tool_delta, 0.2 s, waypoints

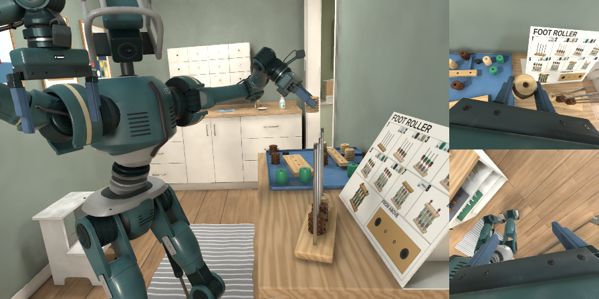R -292 62 535, 0 100 0, -58 0 -82, 110. L 272 109 955, 68 68 -27, -37 0 -93, 41. Base. Camera 408, -2 25 97, 100 7 0

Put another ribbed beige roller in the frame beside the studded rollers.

R500500500 L525587505500501500490 B500500500
